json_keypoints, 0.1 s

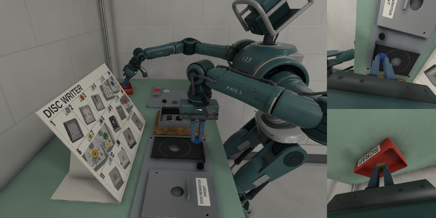R 723 -215 38, 50 -6 -86, 13 99 0, 12. L 331 372 82, -1 0 -100, 100 1 -1, 12. Base. Camera 385 914 448, 8 -89 -45, -100 -9 -1
{"right": {"points": [662.2, -207.8, 141.4, 720.7, -231.2, 38.0, 724.8, -199.0, 38.1]}, "left": {"points": [332.0, 371.7, 201.9, 347.5, 371.9, 81.8, 315.1, 371.4, 82.0]}, "base": [0.0, 0.0, 0.000]}

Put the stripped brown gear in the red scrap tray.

{"right": {"points": [662.3, -207.9, 125.3, 721.2, -228.7, 21.9, 724.6, -201.4, 22.0]}, "left": {"points": [332.0, 371.9, 201.9, 344.5, 371.8, 81.9, 317.7, 371.5, 82.0]}, "base": [-0.1, 0.0, 0.000]}
